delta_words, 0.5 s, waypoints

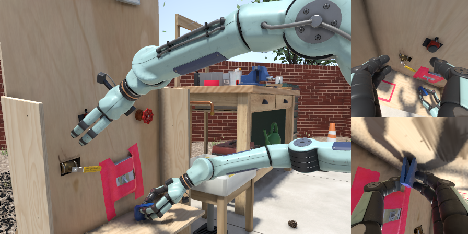R -113 432 1012, -83 56 2, 17 27 -95, 17, tips 0 -19 175, 15 21 178, -15 19 177. L -240 81 771, -67 54 50, 30 -42 86, 101, tips 0 63 177, 15 -60 178, -15 -60 178. Camera 477, 0 7 100, 100 -1 0

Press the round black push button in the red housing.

R right 0 tipaway 0 close 15t500509497i500490497m500492497 L right 64 up 37 near 48 tipaway 0 close 1t500499500i500500500m500500500
